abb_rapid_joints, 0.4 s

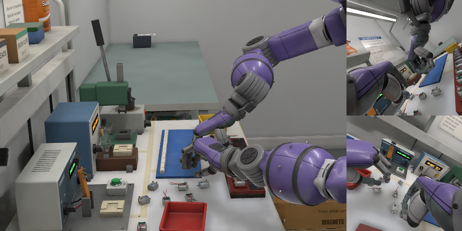R joints 93 35 -93 118 24 -80 97, 484 -32 66, 5 13 -99, 100 -8 4, 0, tips 18 39 106, 19 51 108, 6 44 68, -10 41 61. L joints 55 51 -58 108 0 -2 46, 513 56 84, 48 -48 -73, -47 57 -68, 10, tips 15 -34 124, 21 -59 126, 4 -59 125, -12 -60 122. Torso joints 405. Base. Camera 492 1248 570, 6 -96 -28, -100 -5 -3
T_ROB_R: MoveAbsJ [93.5,34.8,-92.6,118.0,24.2,-79.7,97.3], vmax, fine, tool0;
T_ROB_R: g_MoveTo 0.0;
T_ROB_R: Set_thumb [17.6,38.8,105.8];
T_ROB_R: Set_index [19.2,51.1,107.9];
T_ROB_R: Set_middle [6.3,43.5,68.3];
T_ROB_R: Set_ring [-9.8,41.1,60.5];
T_ROB_L: MoveAbsJ [54.7,50.7,-57.5,108.3,0.3,-2.4,46.3], vmax, fine, tool0;
T_ROB_L: g_MoveTo 10.0;
T_ROB_L: Set_thumb [14.7,-34.2,124.3];
T_ROB_L: Set_index [21.1,-59.2,125.6];
T_ROB_L: Set_middle [4.1,-59.2,125.4];
T_ROB_L: Set_ring [-12.5,-60.1,121.8];
Set_torso [404.6];
Set_base [0.0,0.0,0.0];

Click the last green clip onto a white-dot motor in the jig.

T_ROB_R: MoveAbsJ [88.9,27.3,-96.0,124.3,17.8,-91.5,105.1], vmax, fine, tool0;
T_ROB_R: Set_thumb [17.6,40.8,104.8];
T_ROB_R: Set_index [19.4,48.9,106.5];
T_ROB_R: Set_middle [6.2,43.5,67.5];
T_ROB_R: Set_ring [-9.8,41.1,60.8];
T_ROB_L: MoveAbsJ [54.8,50.7,-57.6,108.3,0.3,-2.5,46.3], vmax, fine, tool0;
T_ROB_L: g_MoveTo 10.3;
T_ROB_L: Set_thumb [14.7,-34.0,124.4];
T_ROB_L: Set_index [21.0,-59.4,125.8];
T_ROB_L: Set_middle [4.1,-59.4,125.5];
Set_base [-0.1,0.1,0.0];
